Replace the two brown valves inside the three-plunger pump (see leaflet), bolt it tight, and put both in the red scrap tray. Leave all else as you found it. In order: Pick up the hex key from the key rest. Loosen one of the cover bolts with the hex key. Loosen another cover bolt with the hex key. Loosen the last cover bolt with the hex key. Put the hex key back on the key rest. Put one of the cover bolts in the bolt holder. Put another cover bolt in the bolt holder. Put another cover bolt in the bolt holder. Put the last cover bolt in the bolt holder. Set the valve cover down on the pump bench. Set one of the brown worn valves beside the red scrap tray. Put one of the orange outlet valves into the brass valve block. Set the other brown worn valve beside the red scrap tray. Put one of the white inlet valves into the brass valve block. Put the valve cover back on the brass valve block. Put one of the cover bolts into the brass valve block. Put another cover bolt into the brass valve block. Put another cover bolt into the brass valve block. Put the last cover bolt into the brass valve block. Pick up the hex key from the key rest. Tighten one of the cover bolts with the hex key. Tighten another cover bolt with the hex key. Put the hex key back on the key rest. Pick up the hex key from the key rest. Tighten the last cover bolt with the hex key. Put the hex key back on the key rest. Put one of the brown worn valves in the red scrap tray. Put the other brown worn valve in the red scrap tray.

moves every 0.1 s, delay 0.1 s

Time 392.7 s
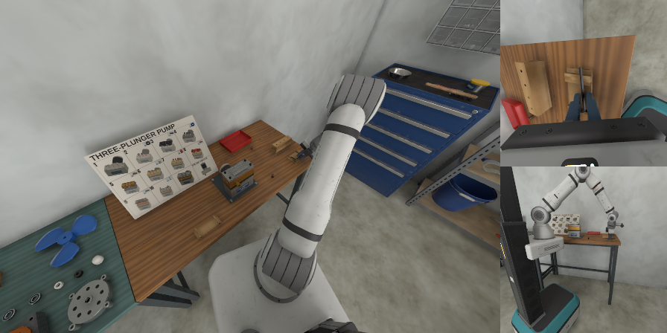C550 R568667412465588532563548439011e557548338 E480549

hold
R500500500500500500489
hold
hold
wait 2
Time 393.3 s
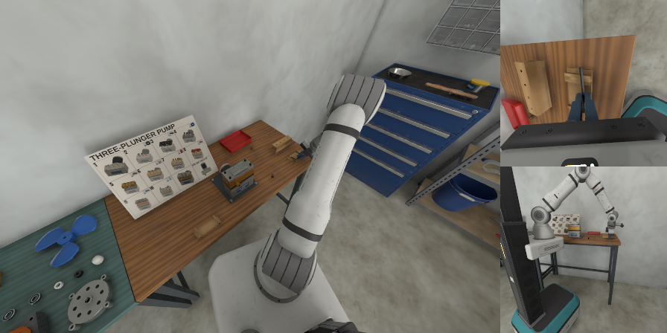C550 R568667412465588532563548439004e557548338 E480549

hold
R500499500
R500493500
R500485500
R496476497497499498500
R489471493494497494500
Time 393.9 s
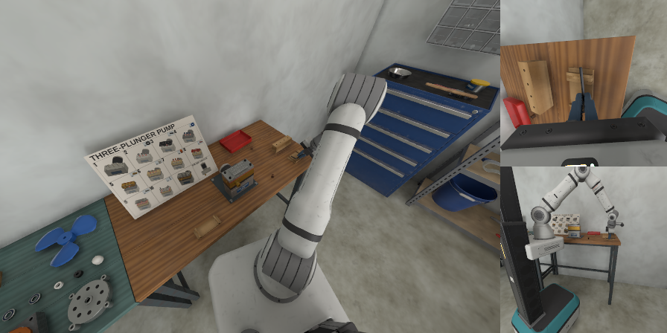C550 R567663412465588532563548439004e555545335 E480549

R477465487489495489500
R466461481485493484500
R459460477483492479500
R456462476482491477500
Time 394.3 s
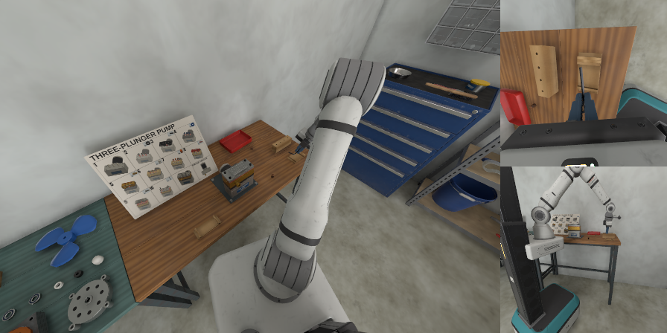C550 R557649406479596515574526439004e541534328 E480549

R457463475481491475500
R457464473481491474500
R456464471482491473500
R454464470482490472500
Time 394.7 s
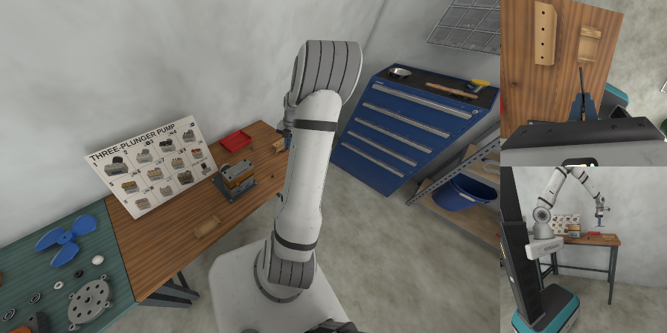C550 R536633395518598488583479449004e524528322 E480549

R453465471483490471500
R453467473484490470500
R452470473485490470500
R452475474485491469500
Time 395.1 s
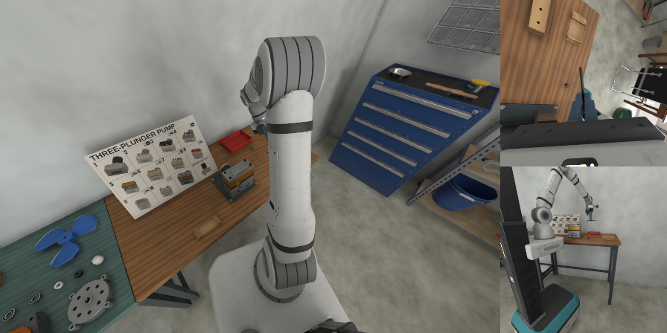C550 R520621385552581475574442466004e508529320 E480549

R453484477487491471500
R457494481490492474500
R472505488494495483500
R488512495497498492500
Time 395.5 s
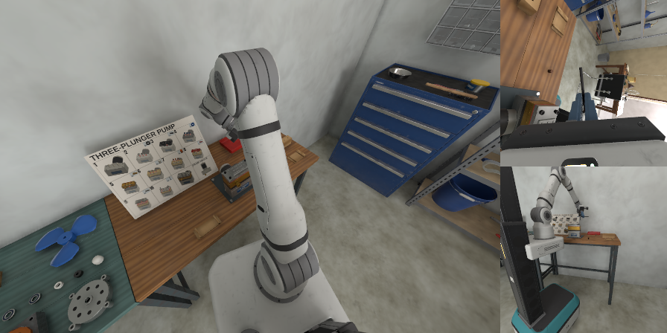C550 R500617376582550474548413486004e492535324 E480549

R499511499498500498500
hold
hold
hold
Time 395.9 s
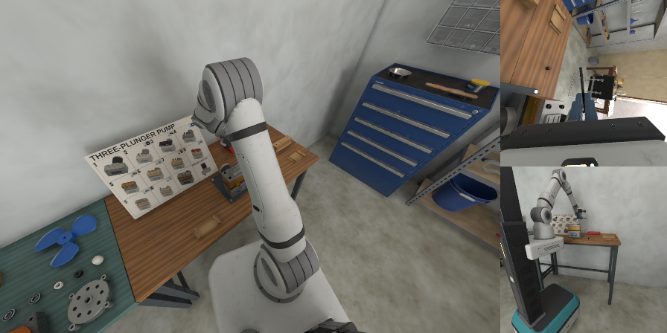C550 R500620376583548473546412487004e490537326 E480549

hold
R500503501500498500500
R499507502501496501500
R499510501
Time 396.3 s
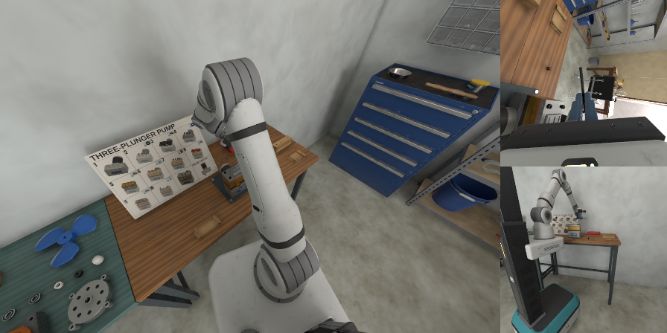C550 R500622377584548475547413488004e490537326 E480549

R499509500
R500508500
R500507499
R500506499
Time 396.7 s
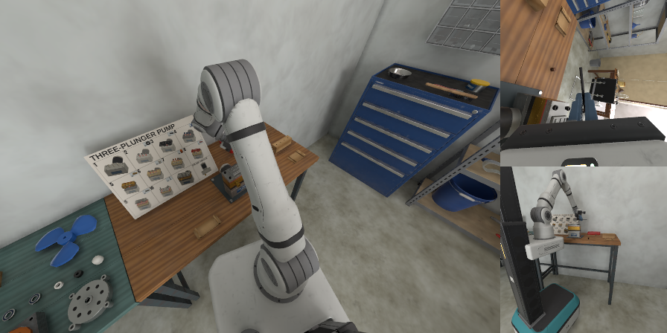C550 R499625376584549476547413488004e489538327 E480549

R500505500
R500505501
R500505501
hold
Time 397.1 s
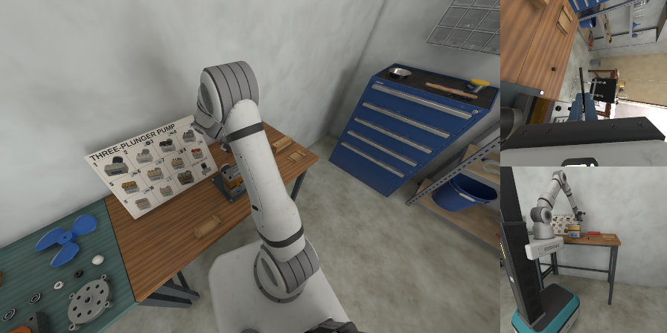C550 R499627377584549476547413488004e489539328 E480549

R500502501
hold
hold
R500500500500500500500
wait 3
R500500500500500500516
hold
hold
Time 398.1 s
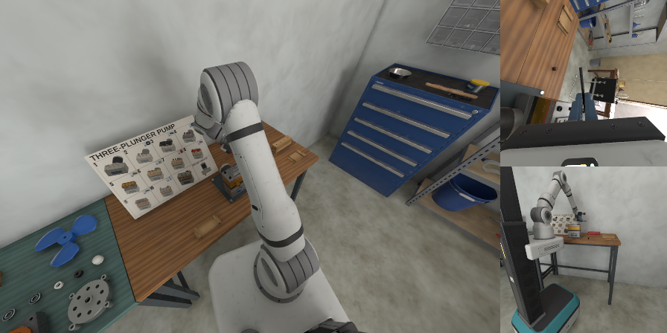C550 R499627376584548475547413489006e488540328 E480549

hold
hold
hold
R500500500502500504500
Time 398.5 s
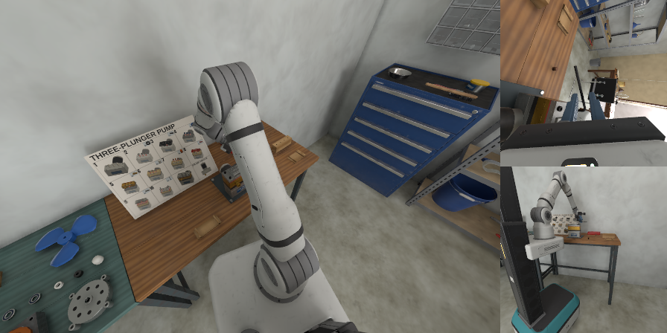C550 R499627376584549475547413489020e488540328 E480549

R501502500504500513500
R503504500507500522500
R503505501508500529500
R502505502509500533500
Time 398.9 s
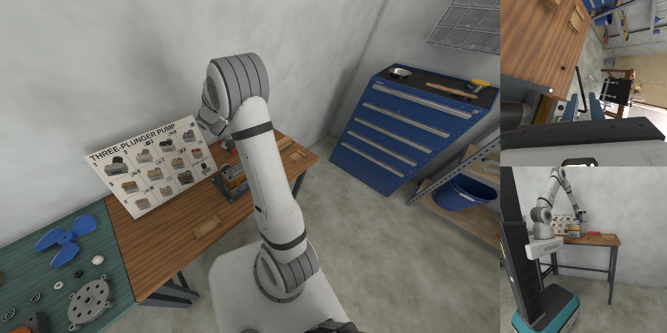C550 R500628377568570480568429483020e496532321 E480549

R500504502509500535500
R499504501509500534500
R498505501509500534500
R498504502509501532500
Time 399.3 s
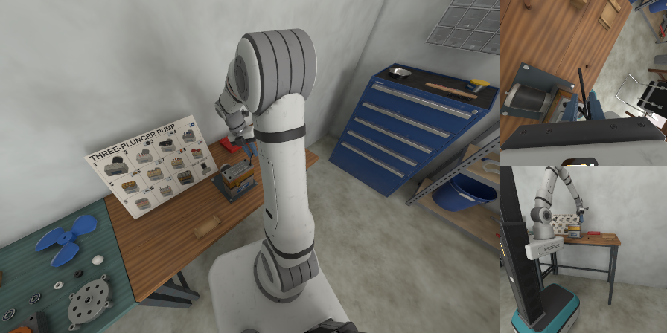C550 R501630377528596490593470476020e510523309 E480549

R499502503508501528500
R499501502506500520500
R499501501503500511500
hold
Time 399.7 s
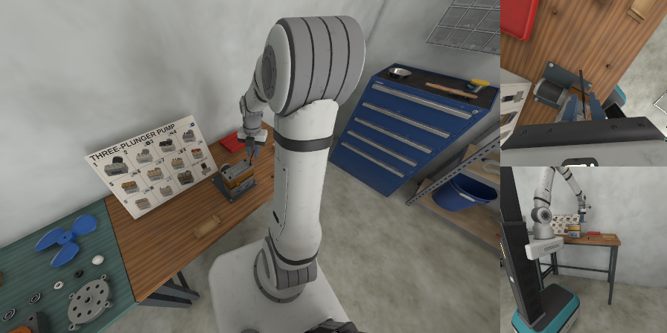C550 R501630378499600499597501474020e516520302 E480549

hold
R504500506500500500540
R509500511500500500540
R515500513500500500540
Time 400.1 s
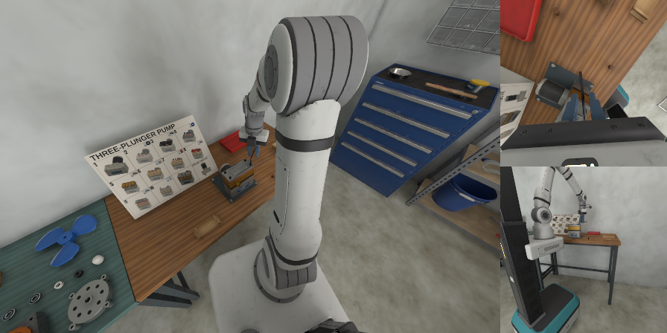C550 R502630380498600499597502474023e517521304 E480549

R519500509500500500540
R520500502500500500540
R520500497500500499539
R521500495
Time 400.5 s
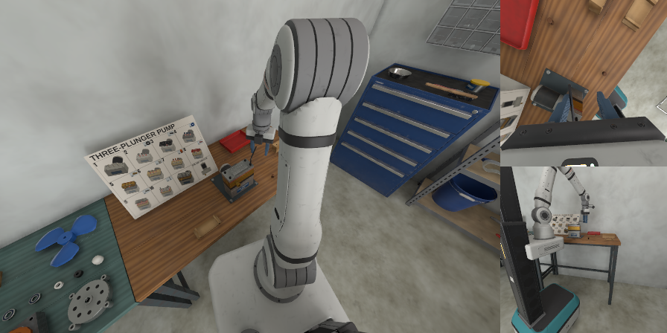C550 R510630381498600499597502474059e519521305 E480549

R522500493
R525500488500499500500
R526499481500498500500
R525499468500498500500
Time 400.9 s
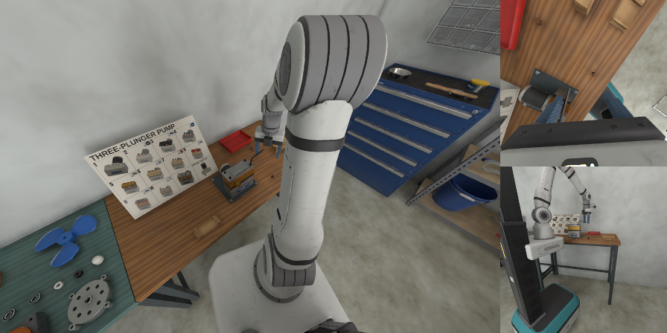C550 R520630377498600499597501476080e522520300 E480549

R520500456500498500500
R505499448500497500500
R489498448500497499500
R470499457499496499500
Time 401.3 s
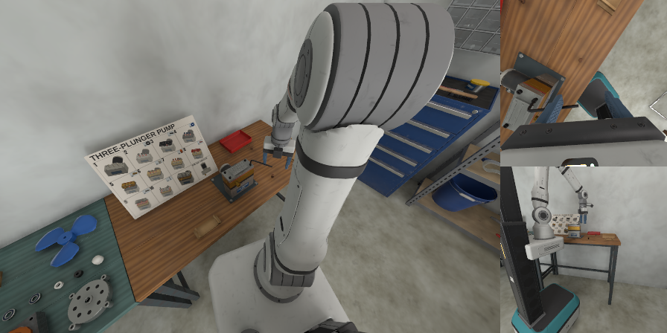C550 R522630358498600499598502479080e522516284 E480549

R457501468499496500500
R447502489499495500500
R445501508500495500500
R451501528499494501500
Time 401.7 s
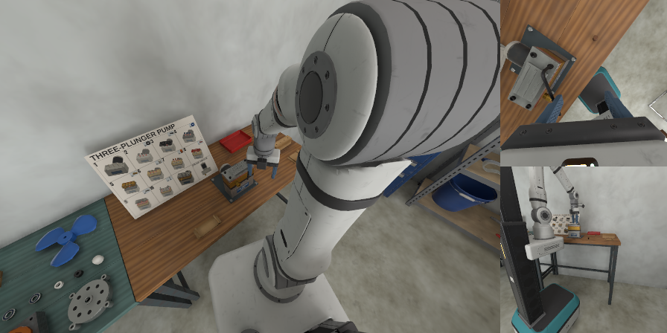C550 R501630353500600499599500487080e520516280 E480549

R462500542499494501500
R480500553500494501500
R498500557500493501500
R519500552500493501500
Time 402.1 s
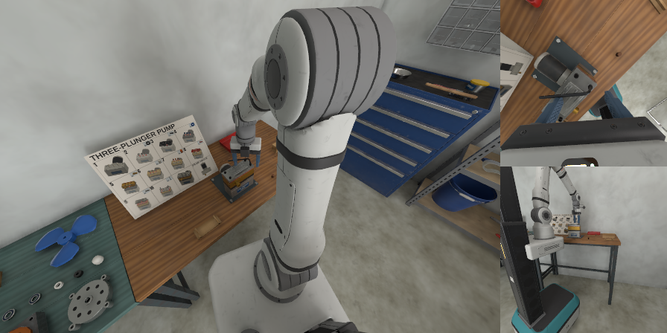C550 R495630373499600497600501496080e515519297 E480549

R535501543500493500500
R548500528501493500500
R554498512501492500500
R553497491501491500500
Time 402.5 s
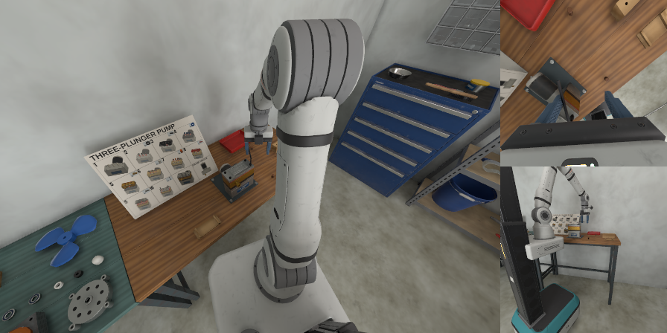C550 R511630382498600498600502505080e519521306 E480549

R546498474501491500500
R530499458500491499500
R512499450500491499500
R491499449500491499500
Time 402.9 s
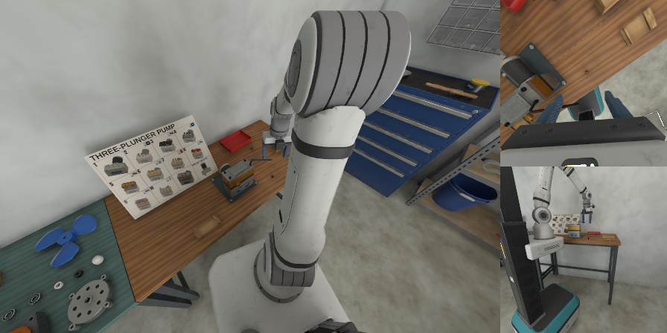C550 R524630368499600498598502518080e523518293 E480549

R474500455500491500500
R458501469500490500500
R447502486499489500500
R443502508499489500500
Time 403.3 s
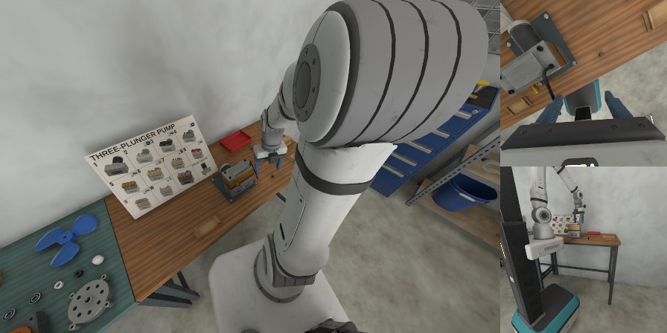C550 R510630355500600498595501531080e521516283 E480549

R445502527499490500500
R458501544500490501500
R473501554500489501500
R494501559500489501500
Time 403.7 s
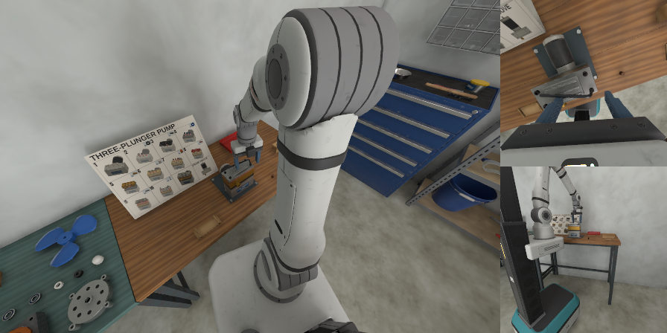C550 R492630372500600498588501547080e515519298 E480549

R512502557500489500500
R530502547500489500500
R541502534500488500500
R548500515501488501500
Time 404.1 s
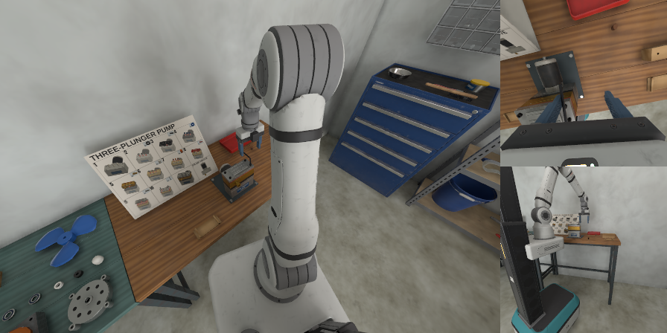C550 R502631388500600497581502558080e516524312 E480549

R549499496501488500500
R542498476501488500500
R530498464501488499500
R512499455500488499500
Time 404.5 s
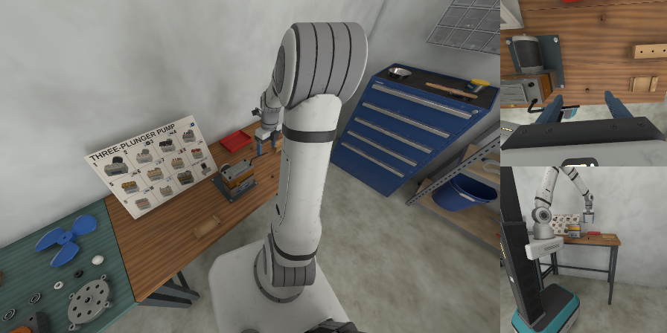C550 R519631382500600498570502571080e521521305 E480549

R495498451500488499500
R475498455500488500500
R460498465500488500500
R448498482499488500500
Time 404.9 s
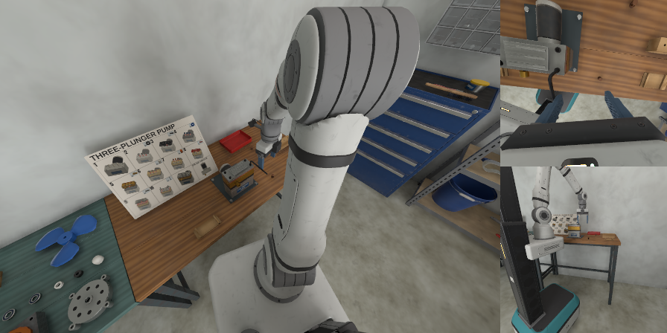C550 R511630364501600499557500582080e520517291 E480549

R444498497499487500500
R448499513499487500500
R457500524499488501500
R470500528499488501500
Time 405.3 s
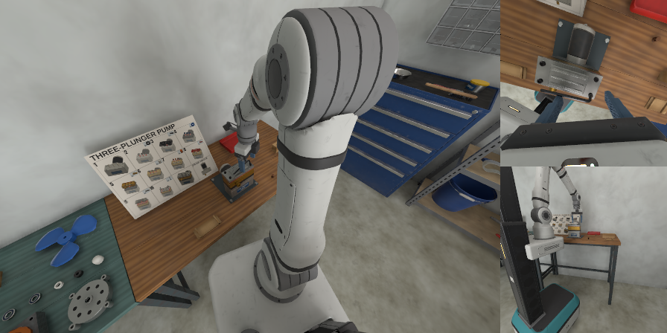C550 R491630367502600498542501591080e515519296 E480549

R481500525500489501500
R490500515501492501500
hold
R500500501500500500500
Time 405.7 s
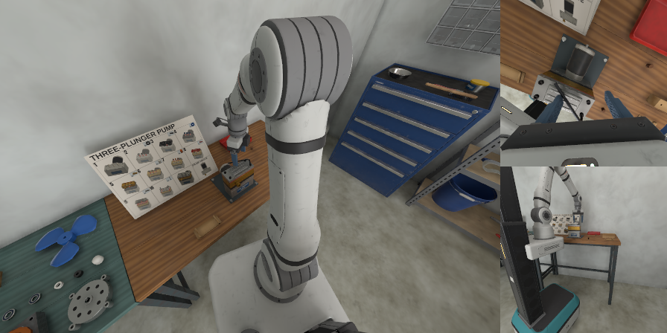C550 R486630374501600498531501595080e512521302 E480549

hold
hold
hold
R497500507500495500500
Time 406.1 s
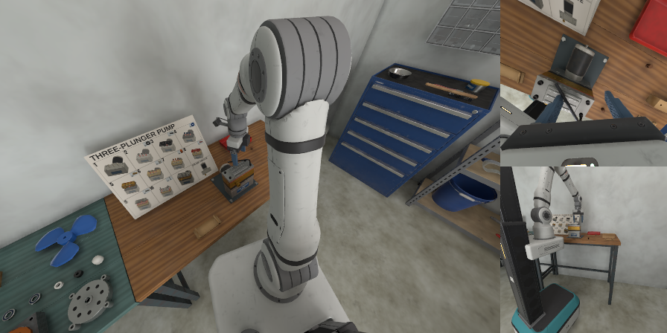C550 R486630374501600498532501595080e512521302 E480549

R495500515500490500500
R496501524500488500500
R501501530500488500500
R511500534500488500500
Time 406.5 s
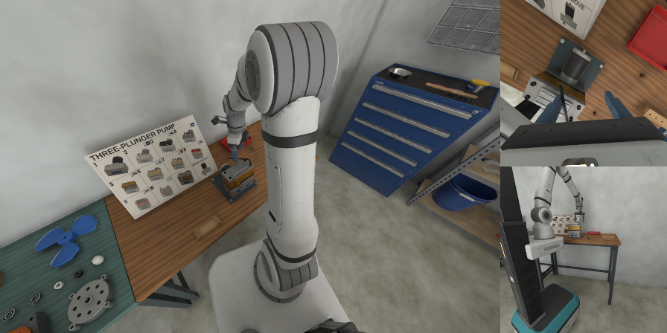C550 R485630382502600498517502598080e510523309 E480549

R522499534500488500500
R535499527501488500500
R544500515501488500500
R547500497500489500500
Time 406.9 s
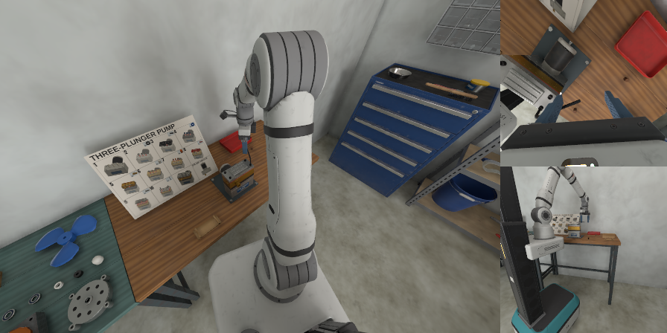C550 R498630393502600499500501600080e514526315 E480549

R544501480500489500500
R533501465501489500500
R520502455500489500500
R500501450500489499500
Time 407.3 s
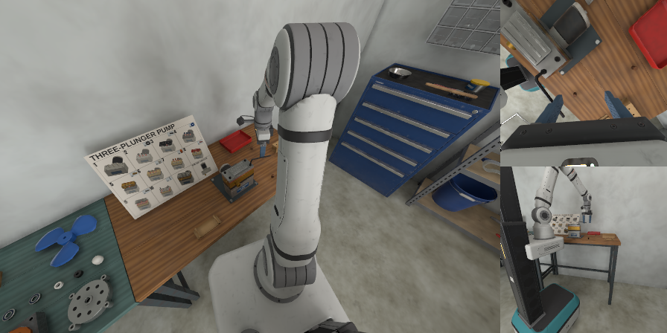C550 R512631378501600499483501599080e519521306 E480549

R483500450500489499500
R467498457500489499500
R457497469499490500500
R448498487499490500500
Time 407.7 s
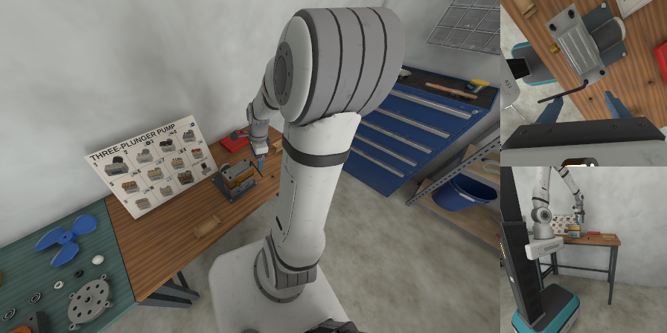C550 R501630364503600500470501595080e518518292 E480549

R445500502499490500500
R450502520500490501500
R460502535500491501500
R476502545500492501500
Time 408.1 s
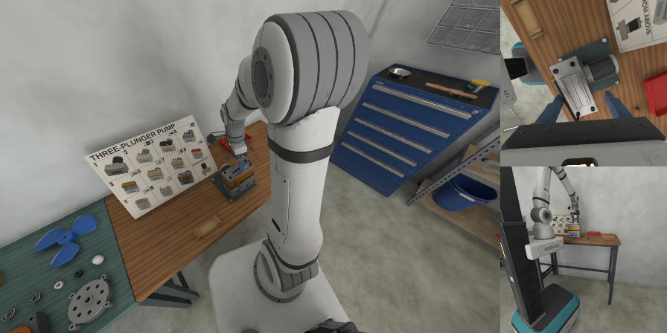C550 R482630369503600500457501590080e511520300 E480549

R491502549499492500500
R510501547500491501500
R525499540500491501500
R540498526501492500500
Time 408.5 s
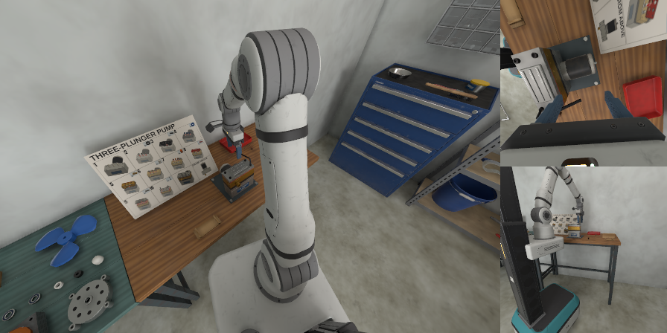C550 R484631387502600499447502584080e509525313 E480549

R548499511501493500500
R548501491501493500500
R542502474500493500500
R529501459500494499500
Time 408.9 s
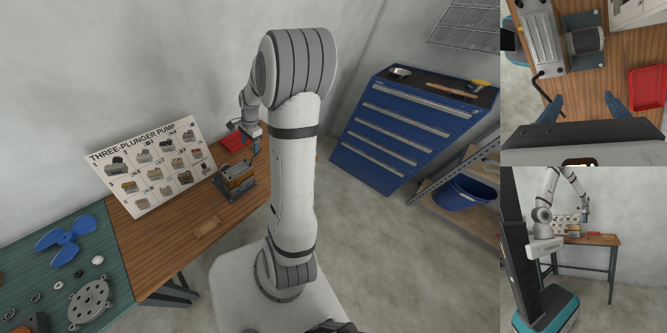C550 R502631386502600500438501579080e515523310 E480549

R515500452500494499500
R497498449500494500500
R481497452500495500500
R466497462500495500500
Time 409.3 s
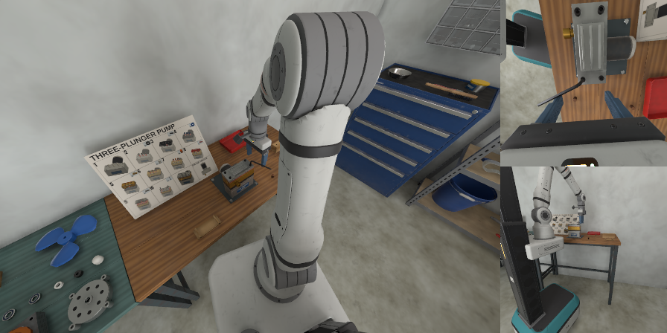C550 R503631367502600501432501574080e517518295 E480549

R457498473499496500500
R453499491499496500500
R453499507499497500500
R461499526499497500500
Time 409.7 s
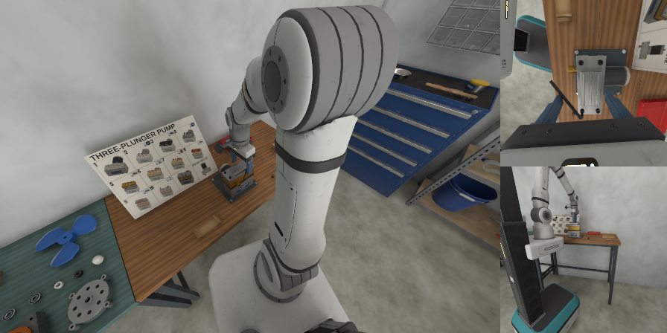C550 R485630362503600501428502570080e513518293 E480549

R473500539500497501500
R489501544500498501500
R502502543500498501500
R513501535
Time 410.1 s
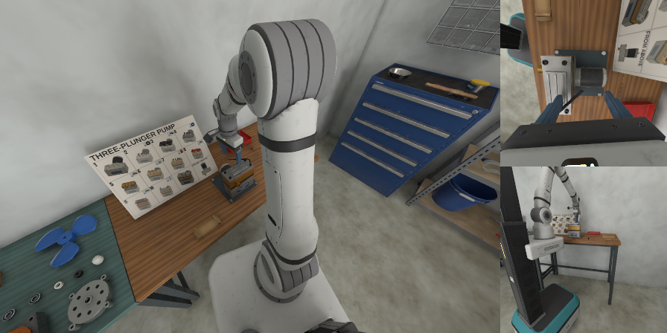C550 R479630377502600500426502567080e508523307 E480549

R519501528501501500500
R522500521501508500500
R521500519500516500500
R523500519500520500500
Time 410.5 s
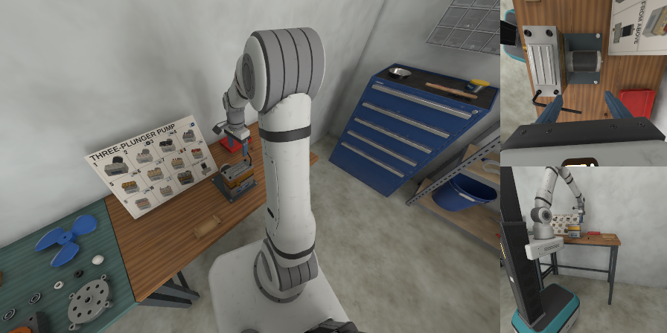C550 R487631387502600500433502574080e510525313 E480549

R526500519501521499500
R529500516501521499500
R531500513501521499500
R535501509501520500500
